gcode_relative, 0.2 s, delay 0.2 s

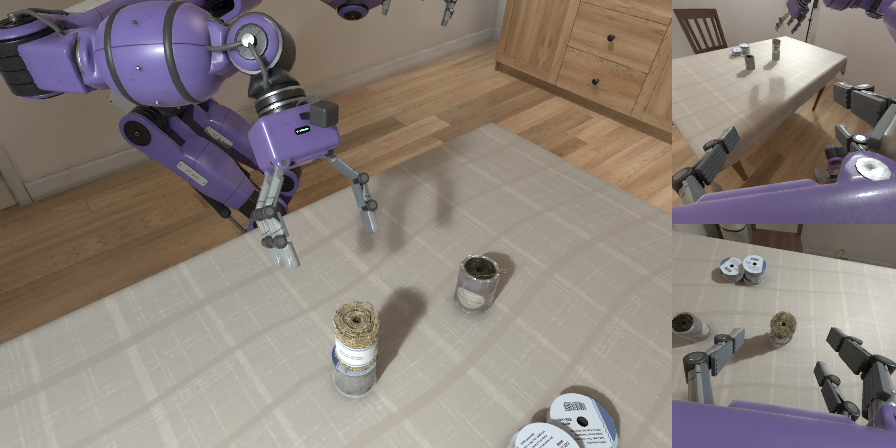R 430 -700 213, 40 -50 -76, -79 -62 -1, 108. L 499 53 244, -12 -91 -40, -96 0 29, 128. Camera 520 -1122 627, -14 73 -67, 99 17 -2

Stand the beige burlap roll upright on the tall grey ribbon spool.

M2
